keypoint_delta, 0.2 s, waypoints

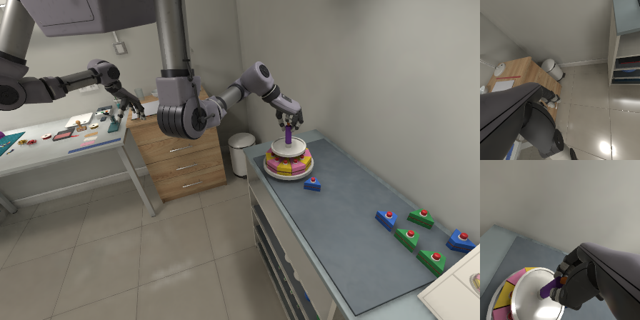R 133 410 748, -1 100 1, 100 1 -7, 15, tips 15 31 124, 22 62 125, 5 61 125, -12 42 56, -28 40 51. L -533 392 937, -19 94 -28, -48 -34 -81, 96, tips 15 12 123, 26 -105 124, 5 -106 125, -16 -106 122, -40 -102 103. Base. Camera 604, -6 58 81, 99 11 0

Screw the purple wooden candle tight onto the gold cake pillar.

R500500503519500504484500488t502516495i499492497m500492497r500500500l500500500 L500500500501500500501500500 B500500500
